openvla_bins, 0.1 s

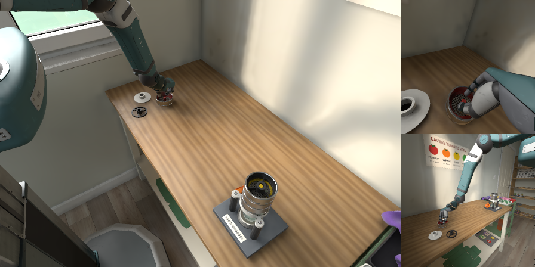R -170 -180 1108, -23 49 84, 70 -51 49, 9, tips 15 30 123, 16 64 125, 7 43 73. Camera 718, 0 -69 -72

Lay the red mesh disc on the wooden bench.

128 129 129 128 128 128 11 128 126 129 128 130 129 128 128 130
